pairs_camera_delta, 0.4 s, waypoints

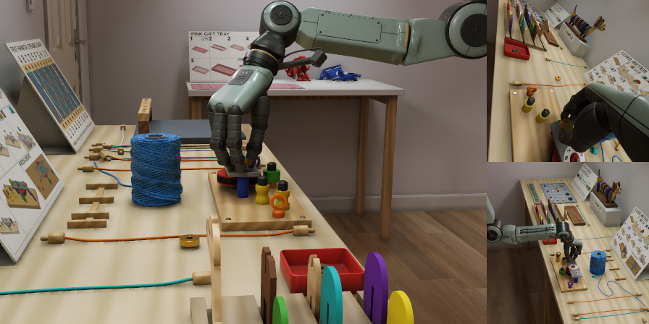R 0 -4 1129, 0 98 21, -67 16 -73, 18, tips 18 37 148, 32 75 149, 8 74 149, -13 51 68. Camera 318, 1 -98 -21

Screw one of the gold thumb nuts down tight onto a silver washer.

position x=+0 y=+0 z=-1 rotation rx=+0.0 ry=+26.7 rz=+6.4 grip=-15 thumb thumb_x=+4 thumb_y=+24 thumb_z=-8 index index_x=-2 index_y=-11 index_z=-4 middle middle_x=+0 middle_y=-10 middle_z=-4 ring ring_x=+0 ring_y=+0 ring_z=+0
